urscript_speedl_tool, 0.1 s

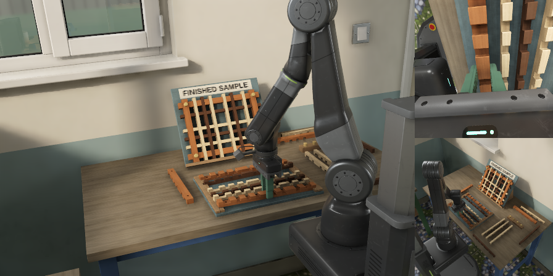R 149 650 1167, 2 100 0, -29 0 96, 21. Base. Camera 1481, -2 36 93, 100 6 0

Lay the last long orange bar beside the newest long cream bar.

speedl(in_tool([0.006, -0.010, 0.006, 0.00, 0.00, 0.00]), a=5)
rq_move(254)
set_base([0.000, 0.000, 0.00])
